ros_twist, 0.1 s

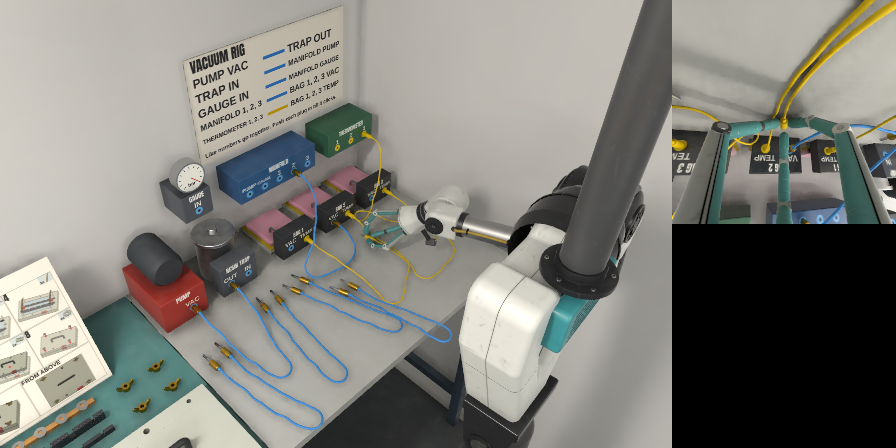R 614 -430 15, 72 16 -68, 15 92 37, 15, tips 0 -14 198, 12 7 198, -12 7 198. Base. Camera -149 555 1101, 51 -57 -64, -74 -67 0

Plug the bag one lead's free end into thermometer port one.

twist: {linear: {x: 0.000, y: 0.000, z: 0.000}, angular: {x: 0.00, y: 0.00, z: 0.00}}
gripper: {position: 0.017}
thumb: {thumb_x: 0.000, thumb_y: 0.014, thumb_z: 0.004}
index: {index_x: -0.018, index_y: -0.011, index_z: 0.000}
middle: {middle_x: 0.018, middle_y: -0.009, middle_z: -0.001}
cmd_vel: {linear: {x: 0.000, y: 0.000}, angular: {z: 0.00}}
